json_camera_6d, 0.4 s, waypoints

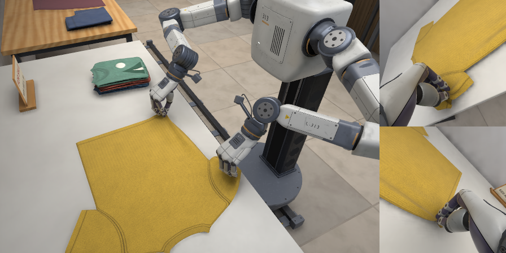R -99 -51 1030, -2 75 66, -84 35 -42, 0, tips 14 42 124, 22 49 125, 6 50 126, -12 47 122, -28 49 109. L 117 124 839, 3 73 69, 88 -35 33, 0, tips 15 -39 125, 23 -51 126, 3 -48 126, -13 -47 122, -28 -49 109. Base. Camera 685, 0 -74 -67
{"right": {"position": [-0.099, -0.051, 1.030], "rotation": [0.549, 0.561, -0.619, -0.835, 0.349, -0.425], "gripper": 0.000, "thumb": [0.014, 0.042, 0.124], "index": [0.022, 0.049, 0.125], "middle": [0.006, 0.050, 0.126], "ring": [-0.012, 0.047, 0.122], "little": [-0.028, 0.049, 0.109]}, "left": {"position": [0.117, 0.124, 0.839], "rotation": [-0.478, -0.590, 0.651, 0.878, -0.349, 0.327], "gripper": 0.000, "thumb": [0.015, -0.039, 0.125], "index": [0.023, -0.051, 0.126], "middle": [0.003, -0.048, 0.126], "ring": [-0.013, -0.047, 0.122], "little": [-0.028, -0.049, 0.109]}, "base": [0.000, 0.000, 0.000]}

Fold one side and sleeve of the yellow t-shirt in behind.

{"right": {"position": [-0.091, -0.056, 1.037], "rotation": [0.508, 0.580, -0.637, -0.862, 0.338, -0.379], "gripper": 0.000, "thumb": [0.021, 0.084, 0.098], "index": [0.018, 0.025, 0.112], "middle": [0.005, 0.037, 0.118], "ring": [-0.012, 0.047, 0.122], "little": [-0.028, 0.049, 0.109]}, "left": {"position": [0.128, 0.114, 0.848], "rotation": [-0.473, -0.590, 0.655, 0.874, -0.408, 0.263], "gripper": 0.000, "thumb": [0.018, -0.064, 0.115], "index": [0.019, -0.038, 0.121], "middle": [0.004, -0.041, 0.122], "ring": [-0.013, -0.047, 0.122], "little": [-0.028, -0.050, 0.109]}, "base": [0.000, 0.000, 0.000]}
